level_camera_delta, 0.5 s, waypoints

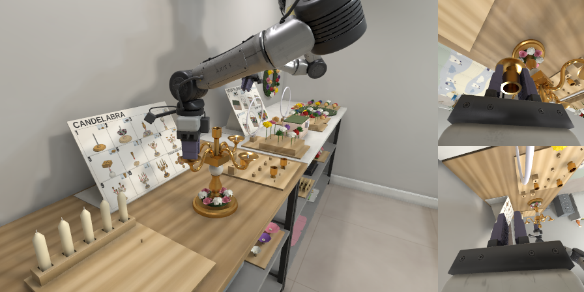R 137 172 1323, -29 82 -49, 85 0 -52, 15. L -68 254 646, 1 100 1, 7 -1 100, 30. Base. Camera 473, 1 34 94, 100 -2 0

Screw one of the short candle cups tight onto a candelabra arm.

R501500500 L500500500500501500516 B500500500
